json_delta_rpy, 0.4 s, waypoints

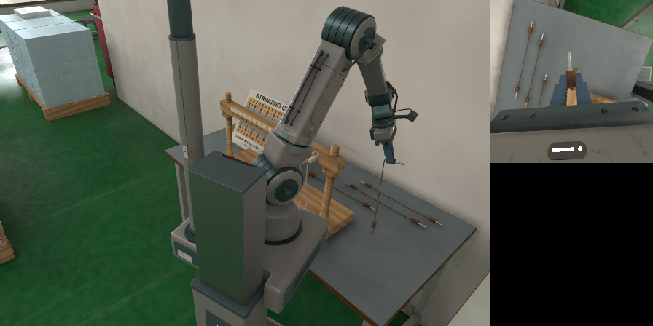R 485 -199 343, 3 -34 -94, -100 -8 -1, 13. Base. Camera -604 -345 977, 70 46 -55, 55 -83 0

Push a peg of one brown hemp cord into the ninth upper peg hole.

{"arm": {"position": {"x": -13.7, "y": -9.0, "z": 0.0}, "rotation": {"roll": -0.2, "pitch": 0.4, "yaw": 2.8}, "grip": 0.00}, "base": {"forward": -0.1, "left": 0.0, "turn_left": 0.0}}
